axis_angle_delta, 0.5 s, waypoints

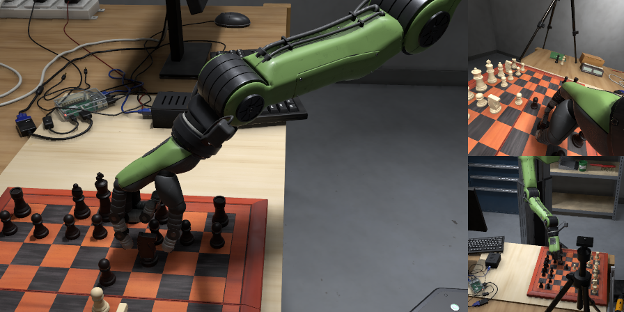R 655 -319 836, 25 23 -94, 69 -73 0, 23, tips 15 20 125, 15 73 126, 7 43 74, -10 40 66. Camera 865 125 1291, -52 -64 -56, -77 63 -2

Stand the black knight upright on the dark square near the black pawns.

position: 0.0 0.1 3.1; rotation: 0.05 -0.01 -1.00 1.0; gripper: 2.9; thumb: 0.0 -0.7 0.0; index: 0.0 0.7 0.0; middle: 0.0 0.0 0.0; ring: 0.0 0.0 0.0
